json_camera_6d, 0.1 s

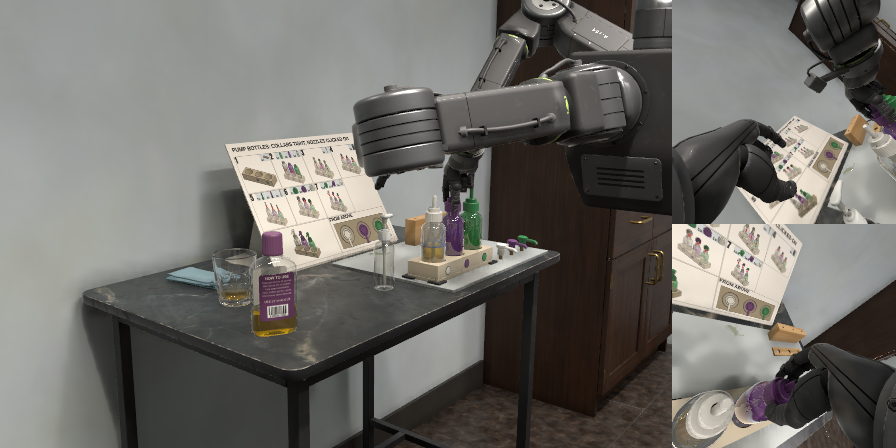R 239 -40 1428, 0 98 21, -4 -21 98, 30, tips 13 17 105, 20 60 106, 4 59 105, -9 36 47, -18 35 43. L 82 -87 1287, -7 62 78, 9 78 -62, 25, tips 6 -21 104, 17 -79 105, 5 -37 53, -9 -36 47, -18 -35 42. Base. Camera 397, -1 -98 -20
{"right": {"position": [0.239, -0.040, 1.428], "rotation": [-0.999, 0.009, -0.036, -0.038, -0.205, 0.978], "gripper": 0.030, "thumb": [0.013, 0.017, 0.105], "index": [0.020, 0.060, 0.106], "middle": [0.004, 0.059, 0.105], "ring": [-0.009, 0.036, 0.047], "little": [-0.018, 0.035, 0.043]}, "left": {"position": [0.082, -0.087, 1.287], "rotation": [0.994, -0.026, 0.109, 0.088, 0.782, -0.617], "gripper": 0.025, "thumb": [0.006, -0.021, 0.104], "index": [0.017, -0.079, 0.105], "middle": [0.005, -0.037, 0.053], "ring": [-0.009, -0.036, 0.047], "little": [-0.018, -0.035, 0.042]}, "base": [0.000, 0.000, 0.000]}

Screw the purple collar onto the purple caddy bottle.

{"right": {"position": [0.239, -0.041, 1.427], "rotation": [-0.912, 0.085, -0.400, -0.409, -0.185, 0.894], "gripper": 0.036, "thumb": [0.013, 0.013, 0.105], "index": [0.020, 0.064, 0.106], "middle": [0.004, 0.064, 0.105], "ring": [-0.009, 0.036, 0.047], "little": [-0.018, 0.035, 0.043]}, "left": {"position": [0.082, -0.087, 1.287], "rotation": [0.994, -0.026, 0.109, 0.088, 0.782, -0.617], "gripper": 0.025, "thumb": [0.006, -0.021, 0.104], "index": [0.017, -0.078, 0.105], "middle": [0.005, -0.037, 0.053], "ring": [-0.009, -0.035, 0.047], "little": [-0.018, -0.035, 0.042]}, "base": [0.000, 0.000, 0.000]}
